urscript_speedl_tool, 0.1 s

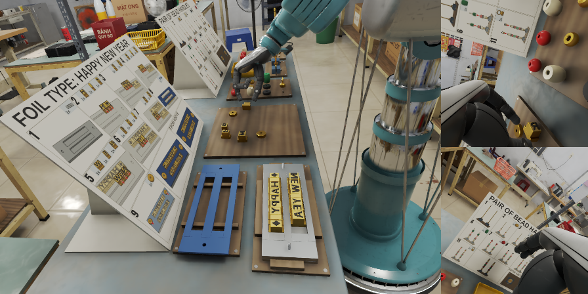R 78 60 954, 0 100 0, -92 0 38, 96, tips 15 -12 123, 21 106 124, 4 106 125. L 35 342 748, -14 87 -48, 96 1 -27, 15, tips 15 -25 125, 15 -68 126, 6 -44 75. Base. Camera 379, -7 56 82, 99 13 0

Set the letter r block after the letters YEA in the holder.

speedl(in_tool([0.000, 0.000, 0.000, 0.00, 0.00, 0.00]), a=5) # right
rq_move(0) # right
set_thumb([0.000, 0.000, 0.000]) # right
set_index([0.000, 0.000, 0.000]) # right
set_middle([0.000, 0.000, 0.000]) # right
speedl(in_tool([0.010, -0.004, 0.002, 0.01, -0.10, 0.04]), a=5) # left
rq_move(214) # left
set_thumb([0.000, 0.000, 0.000]) # left
set_index([0.000, 0.000, 0.000]) # left
set_middle([0.000, 0.000, 0.000]) # left
set_base([0.000, 0.000, 0.00])
